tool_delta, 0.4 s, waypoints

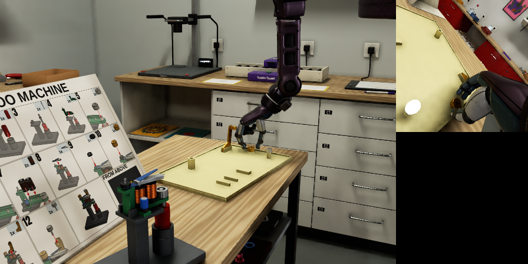R 150 374 1206, 0 100 0, -99 0 15, 26, tips 13 20 105, 20 59 105, 5 59 105, -8 34 56, -18 32 50. Base. Camera 402, 0 27 96, 100 0 0

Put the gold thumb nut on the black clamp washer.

R500500503500499500498t500503499i500497500m500498500r500500500l500500500 B500500500
